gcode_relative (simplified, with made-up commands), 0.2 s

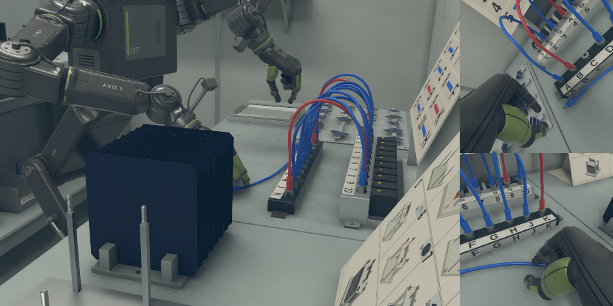R 565 -221 17, 28 52 -80, 89 -46 1, 8, tips 15 31 124, 15 64 125, 6 43 74, -10 40 66, -22 39 59. L 496 86 129, -8 24 -97, -96 -29 0, 7, tips 15 -31 124, 15 -63 126, 6 -43 74, -10 -40 66, -21 -39 60. Base. Camera 1102 -1060 391, -53 79 -31, 83 56 2

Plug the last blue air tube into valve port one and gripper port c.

T1 G91 G1 X0.5 Y0.0 Z-0.4 A0.0 B0.0 C0.0 S5.4
T1 M100 (index) 0.6 -1.3 0.0
